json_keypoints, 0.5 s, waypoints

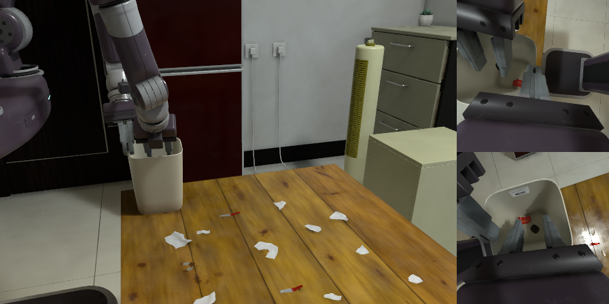R 388 54 728, 7 56 -82, 99 -13 0, 38. L 313 67 738, 1 -58 -82, -100 6 -6, 3. Camera 336 -875 1092, 23 90 -37, 97 -25 -2
{"right": {"points": [379.5, -13.5, 827.1, 359.6, 58.1, 728.5, 417.2, 50.5, 728.4]}, "left": {"points": [311.3, 136.1, 836.0, 301.8, 67.5, 737.3, 324.4, 66.2, 738.6]}}

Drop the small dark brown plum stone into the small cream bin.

{"right": {"points": [377.0, -29.9, 852.5, 356.3, 41.9, 753.9, 415.6, 34.0, 753.9]}, "left": {"points": [311.3, 135.9, 835.4, 303.2, 67.4, 736.7, 323.1, 66.3, 737.8]}}
